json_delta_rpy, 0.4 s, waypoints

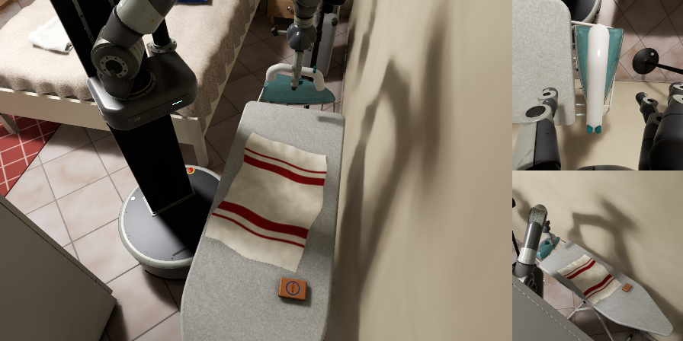R 156 562 994, 0 0 -100, -71 71 0, 145, tips 0 -85 179, 30 121 160, 0 82 181, -30 119 162. Camera 934 -118 1763, -50 32 -81, 54 84 0

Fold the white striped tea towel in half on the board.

{"arm": {"position": {"x": 1.0, "y": -0.1, "z": 8.3}, "rotation": {"roll": -0.1, "pitch": 0.0, "yaw": 0.0}, "grip": 1.00, "thumb": {"thumb_x": 0.0, "thumb_y": -7.9, "thumb_z": -3.3}, "index": {"index_x": 0.0, "index_y": 3.9, "index_z": -3.6}, "middle": {"middle_x": 0.0, "middle_y": 7.7, "middle_z": -2.3}, "ring": {"ring_x": 0.0, "ring_y": 4.4, "ring_z": -4.0}}}
